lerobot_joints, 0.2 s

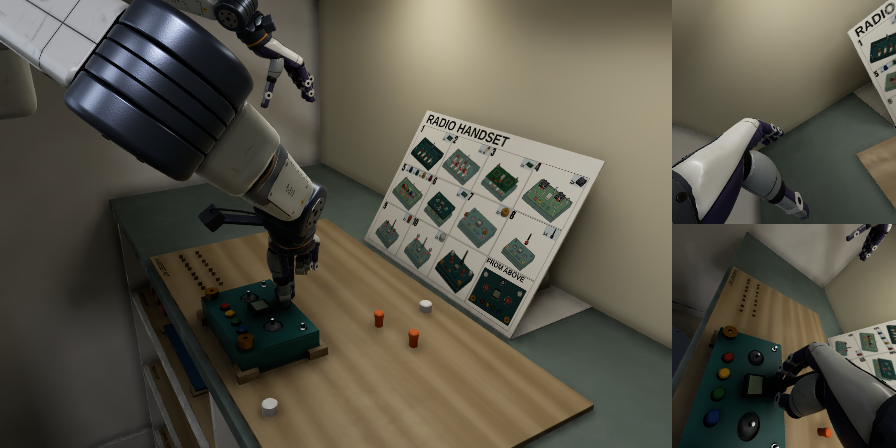R joints 41 73 -84 110 82 -23 -33, 389 -272 67, 1 0 -100, 50 87 0, 12, tips 15 33 124, 24 60 125, 7 59 125, -10 43 56, -22 42 51. L joints 94 37 -107 90 -122 56 -114, 664 167 268, 0 0 -100, -100 1 0, 96, tips 15 12 123, 21 -106 124, 4 -106 125, -13 -106 122, -28 -104 102. Torso joints 887. Base. Camera 21 -934 509, 53 75 -39, 82 -58 0
{"right_j1.pos": 41.4, "right_j2.pos": 73.2, "right_j3.pos": -84.1, "right_j4.pos": 110.0, "right_j5.pos": 82.4, "right_j6.pos": -23.4, "right_j7.pos": -33.3, "right_grip.pos": 13, "right_thumb_x.pos": 15.0, "right_thumb_y.pos": 32.6, "right_thumb_z.pos": 124.5, "right_index_x.pos": 24.1, "right_index_y.pos": 60.4, "right_index_z.pos": 125.3, "right_middle_x.pos": 6.6, "right_middle_y.pos": 59.4, "right_middle_z.pos": 124.9, "right_ring_x.pos": -9.9, "right_ring_y.pos": 42.6, "right_ring_z.pos": 55.8, "right_little_x.pos": -21.9, "right_little_y.pos": 42.2, "right_little_z.pos": 50.8, "left_j1.pos": 93.9, "left_j2.pos": 37.1, "left_j3.pos": -106.6, "left_j4.pos": 89.9, "left_j5.pos": -121.6, "left_j6.pos": 56.0, "left_j7.pos": -113.7, "left_grip.pos": 100, "left_thumb_x.pos": 15.0, "left_thumb_y.pos": 12.1, "left_thumb_z.pos": 123.1, "left_index_x.pos": 21.1, "left_index_y.pos": -105.7, "left_index_z.pos": 124.2, "left_middle_x.pos": 4.0, "left_middle_y.pos": -106.2, "left_middle_z.pos": 125.3, "left_ring_x.pos": -12.6, "left_ring_y.pos": -105.9, "left_ring_z.pos": 121.6, "left_little_x.pos": -28.2, "left_little_y.pos": -104.4, "left_little_z.pos": 102.2, "t1.pos": 887.0, "forward.pos": 0.0, "left.pos": 0.0, "turn_left.pos": 0.0}

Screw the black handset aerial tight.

{"right_j1.pos": 41.7, "right_j2.pos": 72.9, "right_j3.pos": -83.9, "right_j4.pos": 109.2, "right_j5.pos": 86.8, "right_j6.pos": -24.2, "right_j7.pos": -38.2, "right_grip.pos": 0, "right_thumb_x.pos": 15.0, "right_thumb_y.pos": 33.6, "right_thumb_z.pos": 124.5, "right_index_x.pos": 24.1, "right_index_y.pos": 59.4, "right_index_z.pos": 125.3, "right_middle_x.pos": 6.6, "right_middle_y.pos": 58.4, "right_middle_z.pos": 124.9, "right_ring_x.pos": -10.4, "right_ring_y.pos": 42.1, "right_ring_z.pos": 56.4, "right_little_x.pos": -21.6, "right_little_y.pos": 42.2, "right_little_z.pos": 50.6, "left_j1.pos": 93.9, "left_j2.pos": 37.1, "left_j3.pos": -106.6, "left_j4.pos": 89.9, "left_j5.pos": -121.6, "left_j6.pos": 56.0, "left_j7.pos": -113.7, "left_grip.pos": 100, "left_thumb_x.pos": 15.0, "left_thumb_y.pos": 12.0, "left_thumb_z.pos": 123.1, "left_index_x.pos": 21.1, "left_index_y.pos": -105.7, "left_index_z.pos": 124.2, "left_middle_x.pos": 4.0, "left_middle_y.pos": -106.2, "left_middle_z.pos": 125.3, "left_ring_x.pos": -12.6, "left_ring_y.pos": -105.9, "left_ring_z.pos": 121.5, "left_little_x.pos": -28.2, "left_little_y.pos": -104.4, "left_little_z.pos": 102.2, "t1.pos": 887.0, "forward.pos": 0.0, "left.pos": 0.2, "turn_left.pos": 0.0}
